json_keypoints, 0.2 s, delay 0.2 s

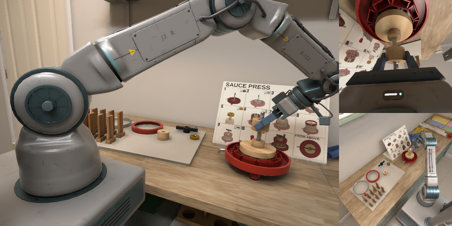R 515 -365 157, 18 66 -73, -96 27 0, 53. Base. Camera -193 -337 344, 89 38 -24, 41 -91 4
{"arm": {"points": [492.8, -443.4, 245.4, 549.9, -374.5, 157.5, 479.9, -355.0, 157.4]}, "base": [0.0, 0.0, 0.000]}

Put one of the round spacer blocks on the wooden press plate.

{"arm": {"points": [492.0, -443.3, 208.0, 544.2, -373.2, 120.0, 483.8, -356.4, 119.9]}}
